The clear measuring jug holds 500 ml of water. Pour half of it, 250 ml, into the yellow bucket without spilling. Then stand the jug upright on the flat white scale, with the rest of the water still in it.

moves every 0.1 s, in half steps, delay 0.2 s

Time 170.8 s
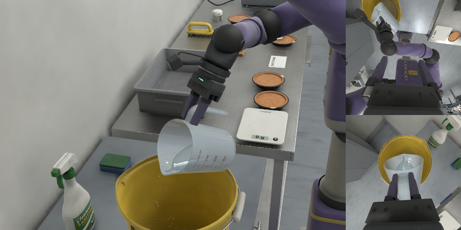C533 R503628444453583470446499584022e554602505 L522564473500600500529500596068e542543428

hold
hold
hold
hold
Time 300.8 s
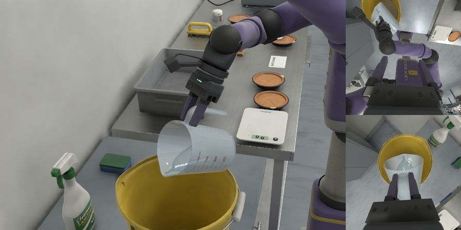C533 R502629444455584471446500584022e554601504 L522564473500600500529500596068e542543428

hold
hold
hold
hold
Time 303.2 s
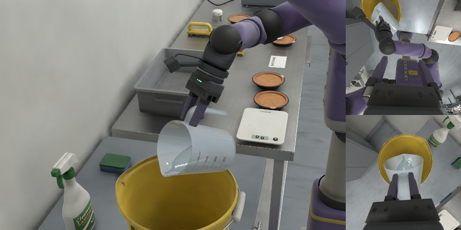C533 R502629444455584471446500584022e554601504 L522564473500600500529500596068e542543428

hold
hold
hold
hold
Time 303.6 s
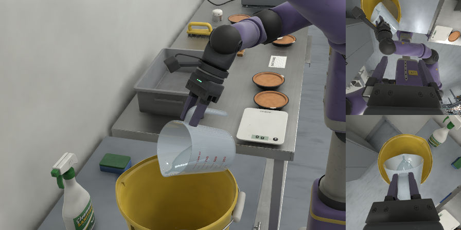C533 R502629444455584471446500584022e554601504 L522564473500600500529500596068e542543428

hold
hold
hold
hold
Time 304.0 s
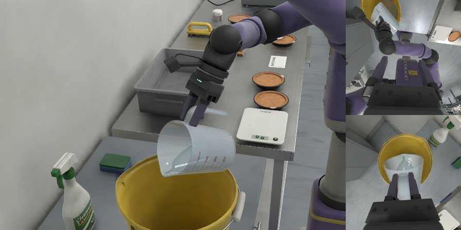C533 R502629444455584471446500584022e554601504 L522564473500600500529500596068e542543428

hold
hold
hold
hold
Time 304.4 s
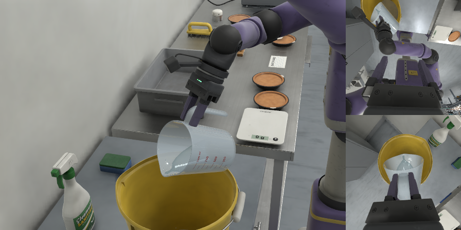C533 R502629444455584471446500584022e554601504 L522564473500600500529500596068e542543428

hold
hold
hold
hold
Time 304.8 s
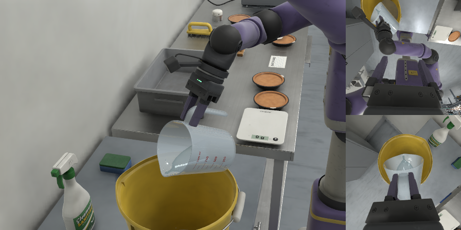C533 R502629444455584471446500584022e554601504 L522564473500600500529500596068e542543428

hold
hold
hold
hold
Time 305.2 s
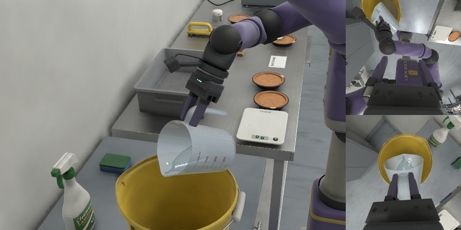C533 R502629444455584471446500584022e554601504 L522564473500600500529500596068e542543428

hold
hold
hold
hold
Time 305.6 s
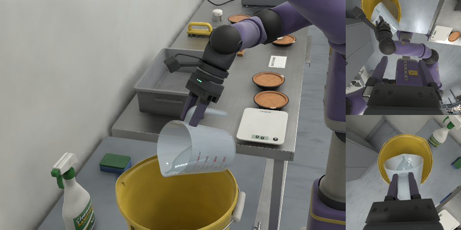C533 R502629444455584471446500584022e554601504 L522564473500600500529500596068e542543428

hold
hold
hold
hold
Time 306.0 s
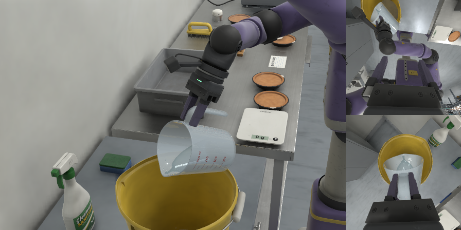C533 R502629444455584471446500584022e554601504 L522564473500600500529500596068e542543428

hold
hold
hold
hold
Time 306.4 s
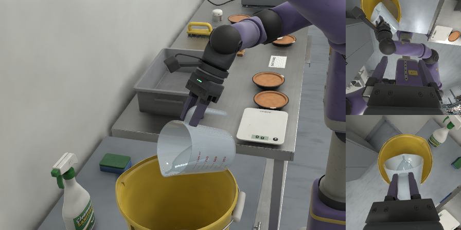C533 R502629444455584471446500584022e554601504 L522564473500600500529500596068e542543428

hold
hold
hold
hold
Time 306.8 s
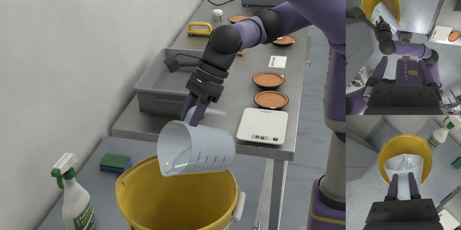C533 R502629444455584471446500584022e554601504 L522564473500600500529500596068e542543428

hold
hold
hold
hold
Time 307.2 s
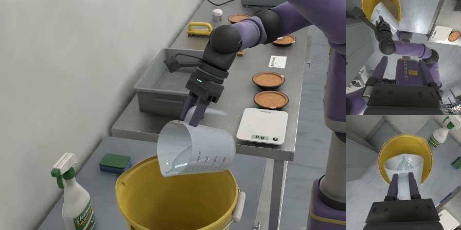C533 R502629444455584471446500584022e554601504 L522564473500600500529500596068e542543428

hold
hold
hold
hold
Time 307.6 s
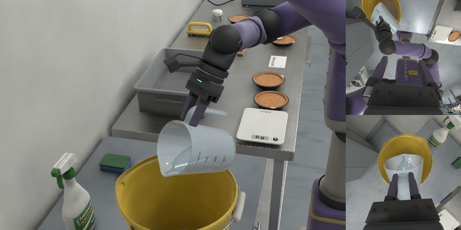C533 R502629444455584471446500584022e554601504 L522564473500600500529500596068e542543428

hold
hold
hold
hold
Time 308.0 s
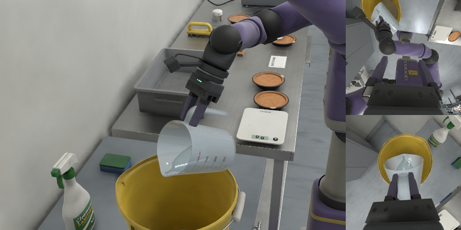C533 R502629444455584471446500584022e554601504 L522564473500600500529500596068e542543428

hold
hold
hold
hold
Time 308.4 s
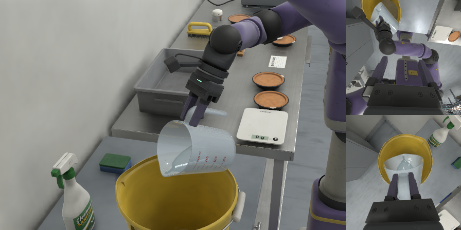C533 R502629444455584471446500584022e554601504 L522564473500600500529500596068e542543428

hold
hold
hold
hold
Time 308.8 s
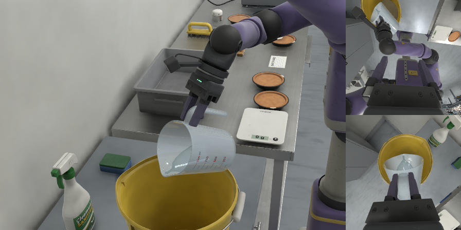C533 R502629444455584471446500584022e554601504 L522564473500600500529500596068e542543428

hold
hold
hold
hold
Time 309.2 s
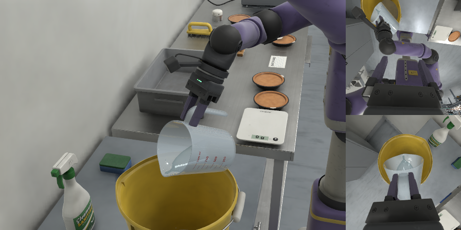C533 R502629444455584471446500584022e554601504 L522564473500600500529500596068e542543428

hold
hold
hold
hold
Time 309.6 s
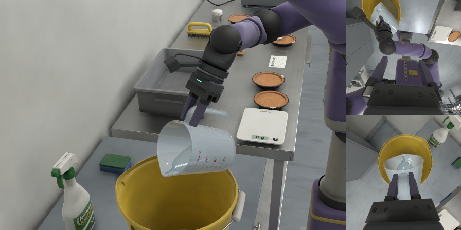C533 R502629444455584471446500584022e554601504 L522564473500600500529500596068e542543428

hold
hold
hold
hold
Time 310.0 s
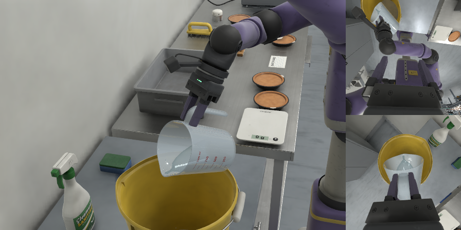C533 R502629444455584471446500584022e554601504 L522564473500600500529500596068e542543428

hold
hold
hold
hold
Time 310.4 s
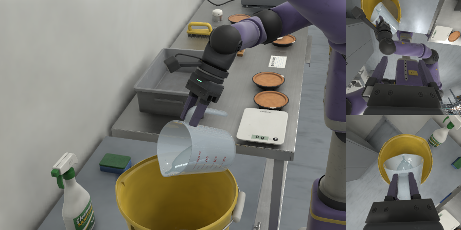C533 R502629444455584471446500584022e554601504 L522564473500600500529500596068e542543428

hold
hold
hold
hold
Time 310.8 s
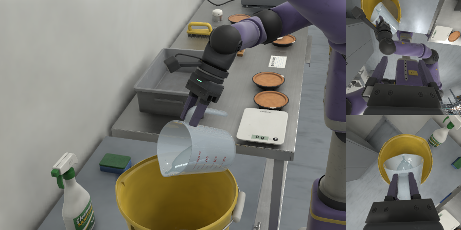C533 R502629444455584471446500584022e554601504 L522564473500600500529500596068e542543428

hold
hold
hold
hold
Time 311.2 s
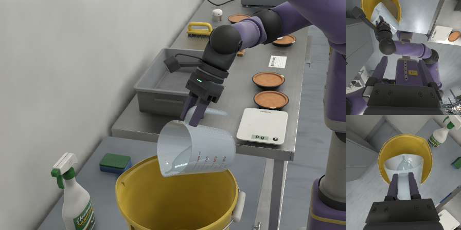C533 R502629444455584471446500584022e554601504 L522564473500600500529500596068e542543428

hold
hold
hold
hold
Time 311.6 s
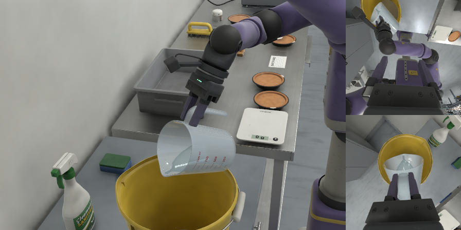C533 R502629444455584471446500584022e554601504 L522564473500600500529500596068e542543428

hold
hold
hold
hold
